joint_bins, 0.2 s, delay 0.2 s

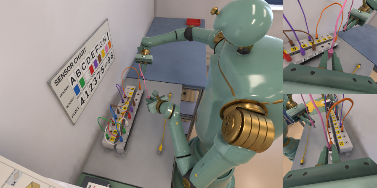R joints 65 59 -70 77 158 -84 -67, 502 -271 149, -1 83 -56, 100 2 0, 12. L joints 20 15 -55 123 17 -63 38, 410 -72 134, 64 -64 -43, -71 -70 0, 14. Torso joints 322. Base. Camera 269 549 836, 20 -67 -72, -97 -24 -5

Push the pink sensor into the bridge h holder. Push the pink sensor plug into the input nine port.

126 110 140 112 118 120 135 1 118 111 126 119 100 123 139 1 129 128 128 128
